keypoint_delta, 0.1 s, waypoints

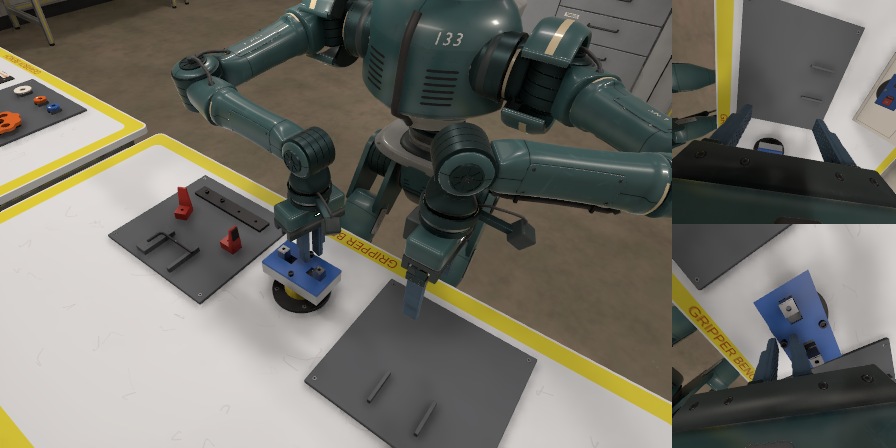R -29 579 548, 0 100 0, -79 0 -61, 17. L 139 477 389, 0 100 -1, -59 -1 -81, 85. Base. Camera 1459, 2 68 73, 100 -3 0

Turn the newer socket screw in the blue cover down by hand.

R500500501485500509514499487 L499500500 B500500500
